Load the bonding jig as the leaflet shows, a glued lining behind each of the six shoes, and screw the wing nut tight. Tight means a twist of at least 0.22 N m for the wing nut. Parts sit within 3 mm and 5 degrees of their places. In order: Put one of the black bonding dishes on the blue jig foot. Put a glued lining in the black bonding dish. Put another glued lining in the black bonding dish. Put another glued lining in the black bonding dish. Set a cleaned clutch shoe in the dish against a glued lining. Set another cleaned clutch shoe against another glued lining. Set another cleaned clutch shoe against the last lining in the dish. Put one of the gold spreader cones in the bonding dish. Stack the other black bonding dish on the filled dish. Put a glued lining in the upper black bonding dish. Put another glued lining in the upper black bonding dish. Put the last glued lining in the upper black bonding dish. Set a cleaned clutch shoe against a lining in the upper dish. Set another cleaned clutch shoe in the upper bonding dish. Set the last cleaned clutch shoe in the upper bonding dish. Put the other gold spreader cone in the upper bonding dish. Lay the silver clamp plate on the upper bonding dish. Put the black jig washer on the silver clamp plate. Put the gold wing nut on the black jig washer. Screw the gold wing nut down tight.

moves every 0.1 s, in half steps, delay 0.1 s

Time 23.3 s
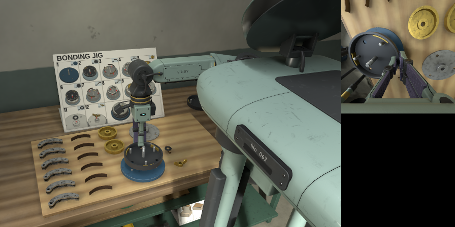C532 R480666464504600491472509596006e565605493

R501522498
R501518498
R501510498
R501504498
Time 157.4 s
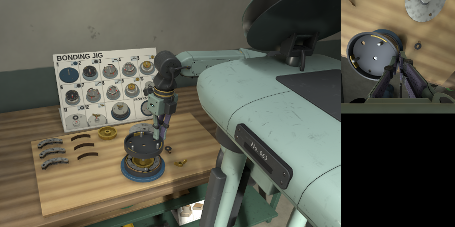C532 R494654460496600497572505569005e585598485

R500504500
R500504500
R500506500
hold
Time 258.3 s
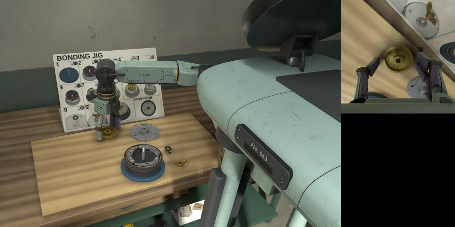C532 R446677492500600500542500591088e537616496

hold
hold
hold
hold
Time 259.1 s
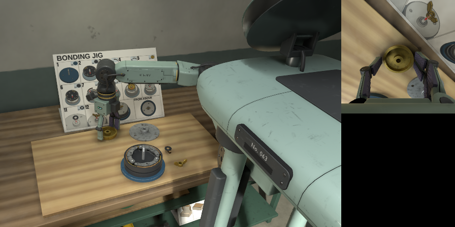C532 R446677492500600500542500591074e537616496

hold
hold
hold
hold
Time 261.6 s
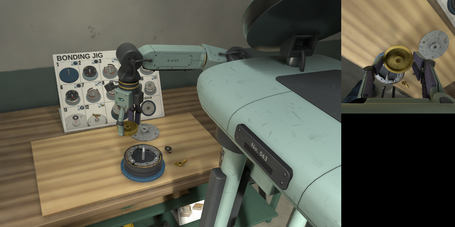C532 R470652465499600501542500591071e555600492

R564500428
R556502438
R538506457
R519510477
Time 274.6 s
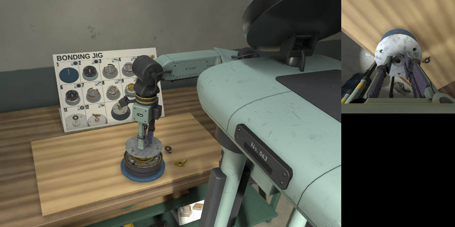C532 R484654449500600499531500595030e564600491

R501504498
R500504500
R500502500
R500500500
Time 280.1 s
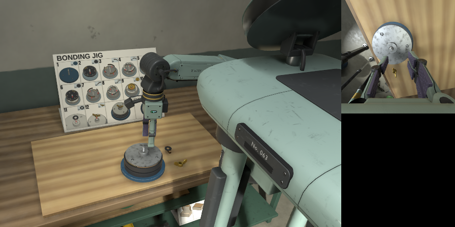C532 R489653455500600500480500598048e569610494

R518500524500462500500e531498491
R518500524500462500500e533492487
R519498522503462499500
R520498521500462500500e530500490
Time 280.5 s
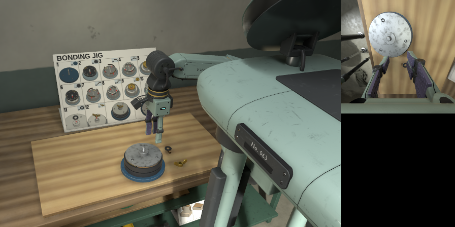C532 R493653460500600499454500589044e576609492

R521502523500462500500e533494487
R517506522500464500500
R515512517500462500503e522504493
R513516516500462500500
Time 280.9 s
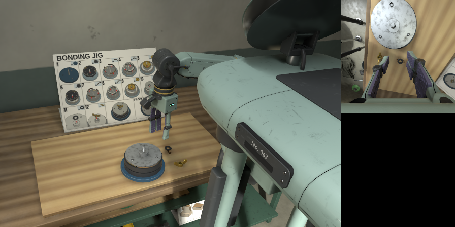C532 R497654465500600499429500571044e583610490

R513514516502462501500
R512514513500462500496e517510496
R513516516501462498500e521494489
R513516516501462498500
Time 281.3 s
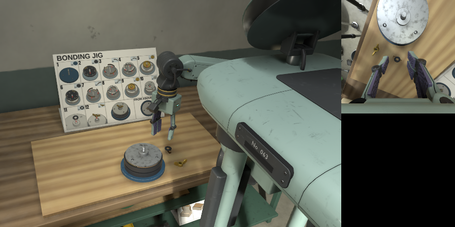C532 R500657468500600499413500549045e587612489

R511516515500462500500
R511516515500462500500e515524499
R513516516500462500500e520510493
R512518513500462500500
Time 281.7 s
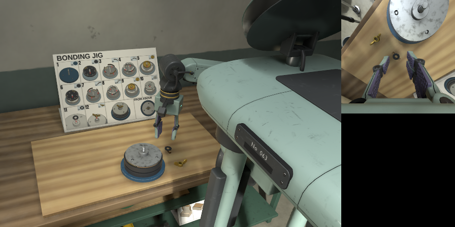C532 R502661472500600500403500523043e590616488

R508518512500462500503e511516498
R505520508502462501500e512504496
R505522504502462501500e512490492
R504524501500462500496
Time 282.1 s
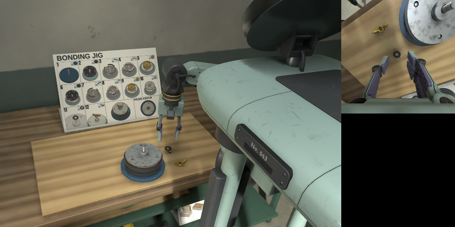C532 R504665474500600500400500495046e593617487

R503524503500464500500
R502524505500464500500
R502522505500464500500
R502522501500474500500
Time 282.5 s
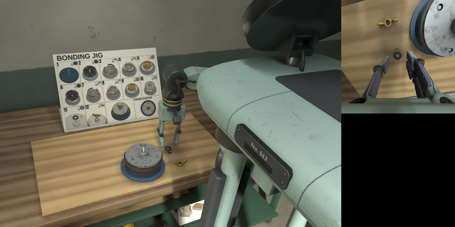C532 R504669474500600500404500472042e593620487

R502522501500486500500
R502522501
R500518500
R500514500
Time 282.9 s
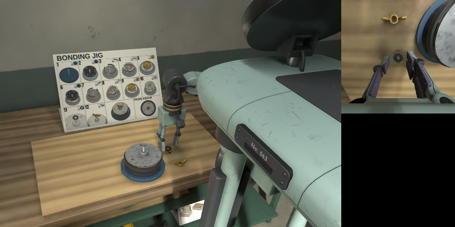C532 R505674475500600500408500460042e594624487

R499508502
hold
hold
hold
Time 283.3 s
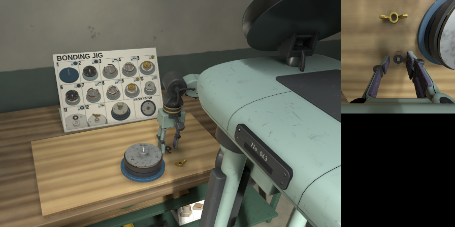C532 R505676475500600500408500460042e594625488

R500504500500500500496
R500508500500500500492
R500508500
R500506500
hold
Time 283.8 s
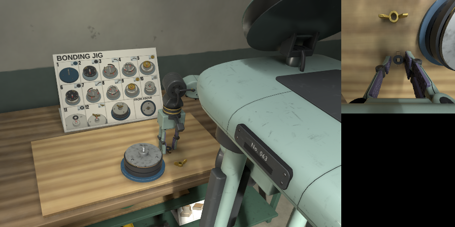C532 R505677475500600500408500460034e594625488

hold
R500500500500500500495
hold
R500500500500500500493
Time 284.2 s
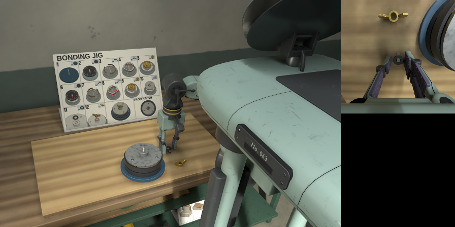C532 R505677475500600500408500460029e594626488

hold
R500500500500500500492
hold
hold
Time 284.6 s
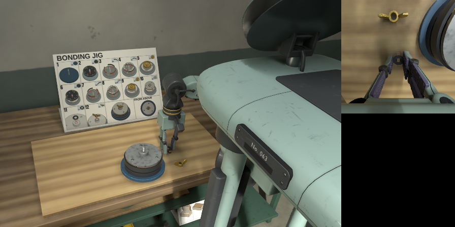C532 R505677475500600500408500460024e594626488

hold
hold
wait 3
R500490500
R500478500500498500500
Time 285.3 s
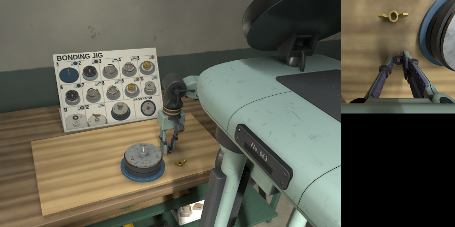C532 R505677475500600500408500460023e594625488

R496460499500494500500
R494444493500486500500
R489432485500476500500e484452502
R483430476500470500500e480428497
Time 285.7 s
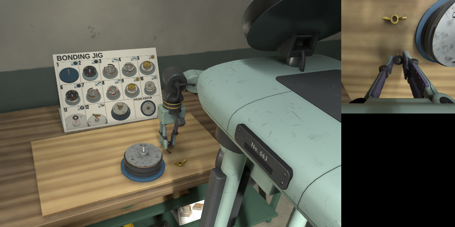C532 R504668474500600500411500454023e592619488

R472440466500466500500
R465450457500464500500
R459462452500464500500
R456472449498464499500e435476518
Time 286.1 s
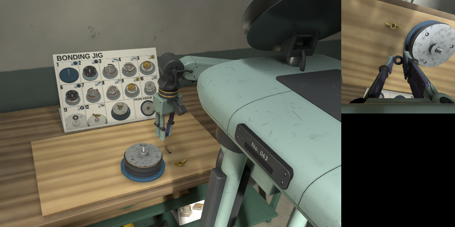C532 R498656467500600500425500434023e582610490

R453488443498464499500
R454498441500464500500
R455506444499468502500
R462508453499472502500
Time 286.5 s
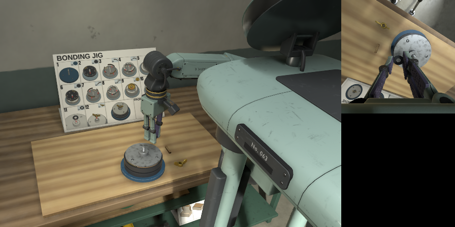C532 R489653455501600500445501417023e567606493

R477510472499482502500
R490512487500490500500
R497510497
R501506498500498500500
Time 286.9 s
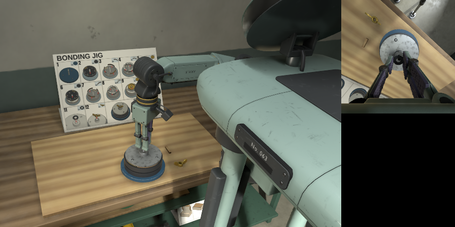C532 R484655450500600500455500411023e562607494

R500502500499498502500
hold
R500500500
hold
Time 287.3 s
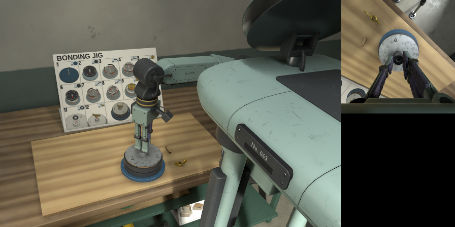C532 R484656450499600500456500410023e562608494

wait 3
R500502500
hold
hold
R499504497
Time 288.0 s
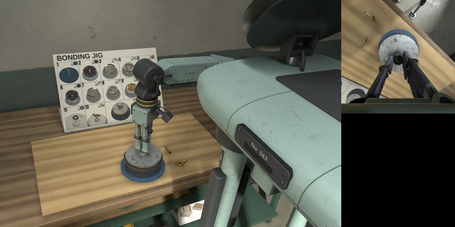C532 R484656450500600500456500410023e562608494

R499508497
R500508500
R500508500
R500512500
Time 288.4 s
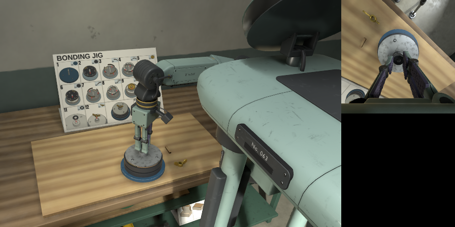C532 R484657449499600500456500410023e562608495

R500514500
R500516500
R500514500
R502512501
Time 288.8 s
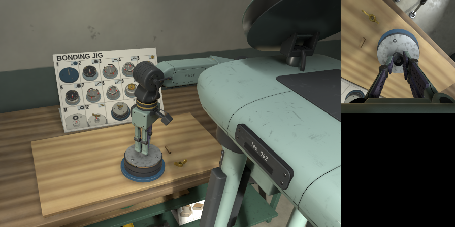C532 R484659449499600500456500410023e562609495

hold
hold
hold
hold
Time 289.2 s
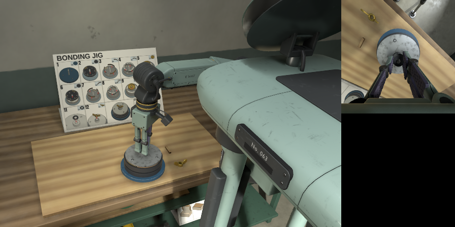C532 R484659449499600500456499410022e562609495

R502504501499500497514
R504500501499500497512
hold
hold
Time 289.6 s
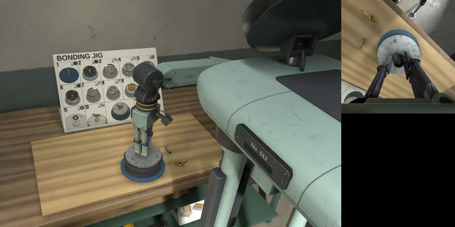C532 R485659449500600499456499410033e562609495

hold
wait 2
R498496499
R496490500500500500497
R496484500
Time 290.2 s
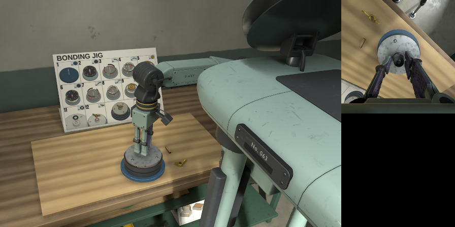C532 R484658450500600499456499410034e562609495

R497478501500500500494
R498480499
R496486499
hold
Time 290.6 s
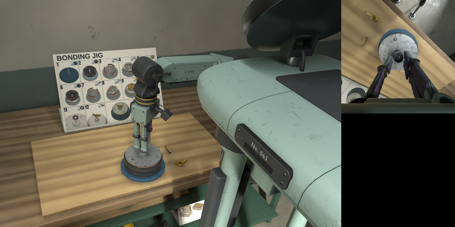C532 R484654449500600499456500410028e561607494

hold
R500500500
R500500500500500500486
hold
hold
